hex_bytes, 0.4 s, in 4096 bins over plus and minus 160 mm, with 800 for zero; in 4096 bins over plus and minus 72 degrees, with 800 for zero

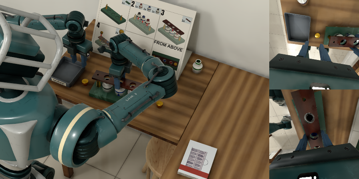R -34 1326 1190, 0 100 0, 35 0 94, 45. L -198 1281 1253, -1 100 0, 85 0 -52, 37. Base. Camera 1412, 1 76 65, 100 -2 0

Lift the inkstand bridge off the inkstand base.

66D808722800800800A3E800800800800800800AAB800800800
